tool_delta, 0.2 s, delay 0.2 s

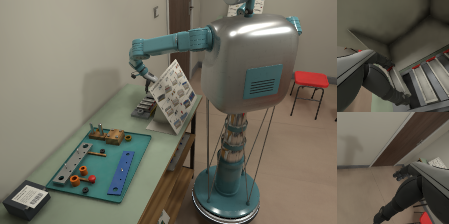R 404 567 1705, 0 100 0, -26 0 97, 96, tips 15 -12 123, 21 106 124, 4 106 125. L -119 821 1433, 0 100 0, -99 0 11, 80, tips 16 0 125, 24 -96 127, 6 -93 125. Base. Camera 898, -2 57 82, 100 3 0

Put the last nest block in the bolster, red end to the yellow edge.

R500500500 L502504503500500508485t501481501i500504501m500513499 B500500500
